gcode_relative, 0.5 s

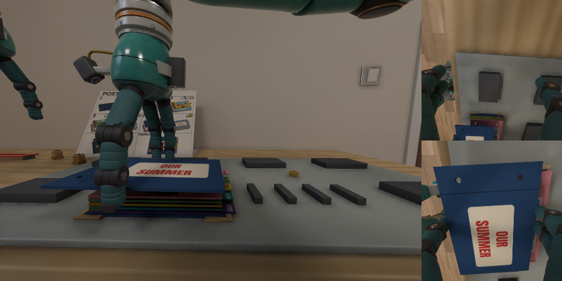R 375 88 63, 4 5 -100, 100 1 4, 113, tips 0 -66 146, 12 65 147, -12 65 147. L 416 361 143, 0 0 -100, 100 1 0, 124, tips 0 71 146, 12 -70 147, -12 -70 146. Base. Head 1 6. Camera 187 2 117, 99 2 -10, 2 -100 0

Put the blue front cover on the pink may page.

T1 G91 G1 X18.6 Y-1.7 Z-3.5 A-0.2 B0.0 C-0.2 S98.7
T2 G91 G1 X0.0 Y0.0 Z0.0 A0.0 B0.0 C0.0 S123.6
